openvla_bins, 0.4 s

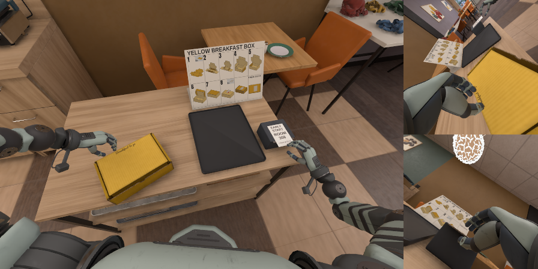R 371 61 697, -51 -32 80, -11 -90 -43, 24, tips 13 21 104, 18 57 106, 3 57 105, -10 58 102. L -344 61 611, 3 55 83, -77 54 -33, 26, tips 13 -20 105, 18 -59 105, 4 -59 105, -11 -59 102. Base. Head 4 55. Camera 1429, 0 -57 -82

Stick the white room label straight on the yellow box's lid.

123 111 141 128 128 128 75 128 128 128 128 128 128 128 128 128 128 128 128 128 128 128 128 128 128 80 128 128 128 128 128 128 128 128 128 128 128 128 128 128 128 128 128
